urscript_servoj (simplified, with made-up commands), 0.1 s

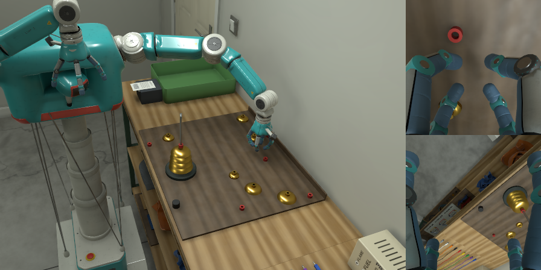R joints 113 16 -50 74 106 -115 0, 349 51 455, 0 0 -100, 0 100 0, 126, tips 0 -73 123, 72 0 123, 0 72 123, -72 0 123. L joints 59 86 -94 58 -61 61 -68, 381 698 71, 0 0 -100, 71 -70 0, 36, tips 0 25 123, 24 0 123, 0 -24 123, -25 0 123. Torso joints 534. Base. Camera 1406 41 998, -75 30 -60, 34 94 3
right: servoj([1.9650, 0.2796, -0.8712, 1.2923, 1.8489, -2.0072, -0.0039])
right: rq_move(0)
right: set_thumb([0.000, -0.073, 0.123])
right: set_index([0.072, 0.000, 0.123])
right: set_middle([0.000, 0.072, 0.123])
right: set_ring([-0.072, 0.000, 0.123])
left: servoj([1.0233, 1.5039, -1.6457, 1.0080, -1.0720, 1.0656, -1.1912])
left: rq_move(183)
left: set_thumb([0.000, 0.025, 0.123])
left: set_index([0.024, 0.000, 0.123])
left: set_middle([0.000, -0.024, 0.123])
left: set_ring([-0.025, 0.000, 0.123])
set_torso([0.534])
set_base([0.000, 0.000, 0.0000])

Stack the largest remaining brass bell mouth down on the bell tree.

right: servoj([1.9645, 0.2791, -0.8716, 1.2893, 1.8484, -2.0074, -0.0066])
left: servoj([1.0236, 1.5011, -1.6458, 1.0041, -1.0717, 1.0675, -1.1920])
left: set_thumb([0.000, 0.026, 0.123])
left: set_ring([-0.025, 0.000, 0.124])
set_base([0.054, 0.000, -0.0002])
